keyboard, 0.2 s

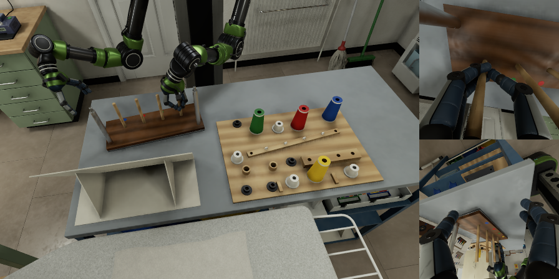R -569 717 757, 41 91 -6, 12 0 99, 110, tips 0 -65 146, 12 62 147, -12 63 147. L -161 738 730, 1 100 0, -96 1 -29, 0, tips 0 6 144, 12 -5 146, -12 -5 146. Base. Camera 813, -3 80 60, 100 4 0

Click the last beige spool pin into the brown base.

L> r5 s1 thumb 0 -1 -1
